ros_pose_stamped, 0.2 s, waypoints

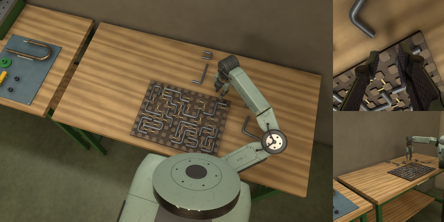R 686 -7 71, -1 0 -100, -50 -86 0, 30. Base. Camera 8 12 1332, 36 15 -92, 31 -95 -3
pose: {position: {x: 0.6863, y: -0.0075, z: 0.0707}, orientation: {x: -0.965, y: 0.261, z: 0.004, w: 0.001}}
gripper: {position: 0.0302}
base: {forward: 0.0000, left: 0.0000, turn_left: 0.000}

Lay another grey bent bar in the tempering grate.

pose: {position: {x: 0.7063, y: -0.0078, z: 0.0707}, orientation: {x: -0.943, y: 0.332, z: -0.002, w: -0.002}}
base: {forward: 0.0000, left: 0.0002, turn_left: 0.000}
